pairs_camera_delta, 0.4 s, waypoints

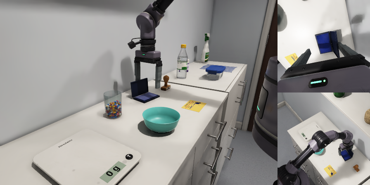R 39 -45 803, 1 94 34, -71 -23 66, 110. Camera 306, -1 -94 -34

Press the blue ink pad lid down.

position x=+12 y=+2 z=-12 rotation rx=-0.1 ry=+0.3 rz=-0.3
